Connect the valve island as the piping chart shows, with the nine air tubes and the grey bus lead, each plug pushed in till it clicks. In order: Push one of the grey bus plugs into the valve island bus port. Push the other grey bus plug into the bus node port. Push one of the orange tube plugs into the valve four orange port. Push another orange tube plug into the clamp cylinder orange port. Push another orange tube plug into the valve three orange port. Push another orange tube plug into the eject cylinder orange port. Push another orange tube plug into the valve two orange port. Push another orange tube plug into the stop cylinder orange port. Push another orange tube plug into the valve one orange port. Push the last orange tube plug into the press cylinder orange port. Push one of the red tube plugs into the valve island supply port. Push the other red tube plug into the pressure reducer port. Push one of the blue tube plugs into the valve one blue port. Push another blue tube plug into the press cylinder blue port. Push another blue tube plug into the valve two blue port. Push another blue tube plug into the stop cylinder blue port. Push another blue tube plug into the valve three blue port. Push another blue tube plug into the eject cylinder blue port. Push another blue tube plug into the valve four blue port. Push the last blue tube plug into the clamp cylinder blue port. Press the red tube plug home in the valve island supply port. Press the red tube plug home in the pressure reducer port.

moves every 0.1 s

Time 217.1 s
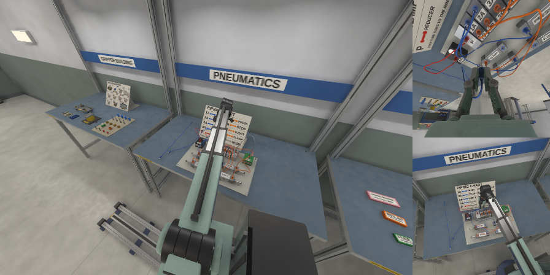C541 R519658452468594491526499403010e531607432

R566535507497511517500
R560542510497511516500
R550548509498510514500
R536552507498508511500
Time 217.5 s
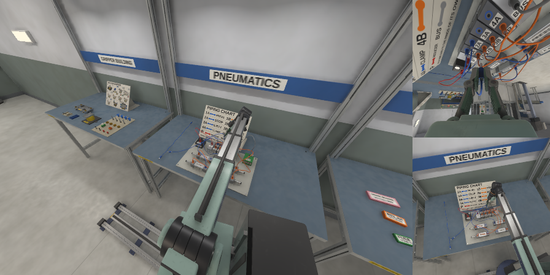C541 R540672454449585493513499401010e559623435

R521548504499505507500
R510539502
R504525500
R501512500
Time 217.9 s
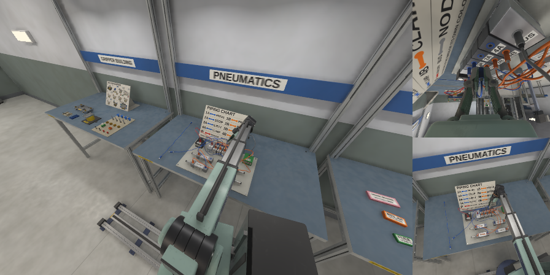C541 R546685455443582494509499400010e567638436

hold
hold
hold
R499505500
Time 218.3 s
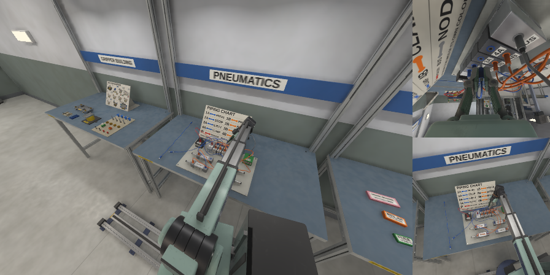C541 R546687455443582494509499400010e567639436

R499509500
R499512500
R500510500
R500509500
